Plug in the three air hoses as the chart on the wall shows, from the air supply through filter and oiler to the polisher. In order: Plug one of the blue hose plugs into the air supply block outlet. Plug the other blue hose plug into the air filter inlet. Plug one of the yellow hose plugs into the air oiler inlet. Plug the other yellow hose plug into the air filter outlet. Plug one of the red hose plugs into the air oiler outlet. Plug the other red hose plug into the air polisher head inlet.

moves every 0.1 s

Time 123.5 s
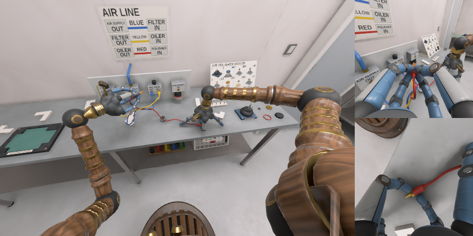C547 R548665389500600500505500600023t500479663i646500657m500522663r354500657e634570337 L447596388565512575559430460011t500514678i515500678m500484679r484500679e420669275

R499501499t500505500m500495500
R500501499t500505500m500495500
Rt500502500m500498500
R500498499t500505496i498500502m500490493r503500503
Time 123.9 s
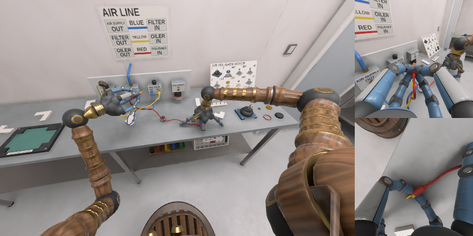C547 R548665389500600500505500600015t500484663i646500657m500518664r354500657e634570337 L447596388565512575559430460011t500514678i515500678m500484679r484500679e420669275

R500497499t500511490i495500505m500481484r506500505
R499495499t500516486i491500508m500474477r508500506
R499485499t500517487i491500507r508500506
R500473500t500516488i492500506m500475480r508500506 L497500499500499500500
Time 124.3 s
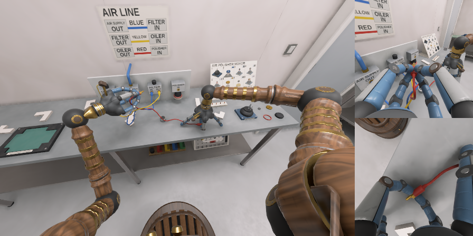C548 R548662389500600500505500600011t500485661i639500664m500516661r362500663e634569337 L447596388565512575559430460011t500514678i515500678m500484679r484500679e420669275

R499461500i492500506r508500505e500478500 L488502499500495500500
R497453500500499500500i492500505r508500505e498473501 L477505501500489500500
R494450501500497500500i492500505r508500505e496474502 L465508503500483500500
R490449503500495500500i494500504r508500505e491476505 L457511505500479500500
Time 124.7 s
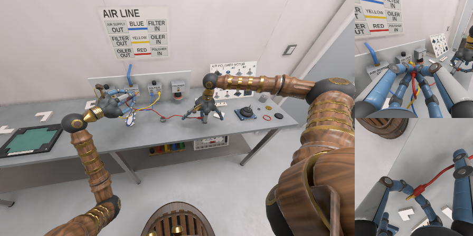C547 R547644389499600501503499600011t500485661i628500671m501516662r371500670e634559336 L437600390553512584565430469011t500514678i515500678m500484679r484500679e422672270

R482448507500492500500i493500504r508500504e484475510 L452512506501476500500
R476448509500489500500r508500504e479475513 L449513507501475500500t499477484m498539469
R470450509499486499500i497500501r507500504e472476517 L449515508500475500500
R464454510499484499500i497500501e467481520 L450518510500475500500
